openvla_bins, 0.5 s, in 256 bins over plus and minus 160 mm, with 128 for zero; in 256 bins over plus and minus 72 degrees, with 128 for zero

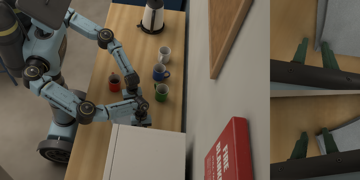R 36 253 1663, 2 85 52, -99 7 -7, 32. L -17 87 1775, 0 69 73, -98 16 -15, 30. Camera 2393, 5 -56 -82

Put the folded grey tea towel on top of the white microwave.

104 78 115 123 100 82 93 127 55 110 128 129 129 69
